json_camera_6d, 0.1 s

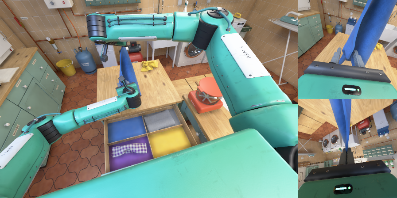R -134 -285 590, 18 -22 96, -97 -18 14, 3. L -162 -96 710, -42 -46 78, 90 -35 27, 41. Base. Camera 1603, 0 -62 -78
{"right": {"position": [-0.134, -0.285, 0.590], "rotation": [-0.144, 0.958, 0.246, -0.973, -0.183, 0.143], "gripper": 0.003}, "left": {"position": [-0.162, -0.096, 0.710], "rotation": [-0.146, -0.813, -0.563, 0.896, -0.350, 0.274], "gripper": 0.041}, "base": [0.000, 0.000, 0.000]}

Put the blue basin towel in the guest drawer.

{"right": {"position": [-0.134, -0.284, 0.590], "rotation": [-0.144, 0.958, 0.247, -0.972, -0.183, 0.145], "gripper": 0.000}, "left": {"position": [-0.162, -0.096, 0.710], "rotation": [-0.146, -0.813, -0.564, 0.896, -0.349, 0.273], "gripper": 0.041}, "base": [0.000, 0.000, 0.000]}
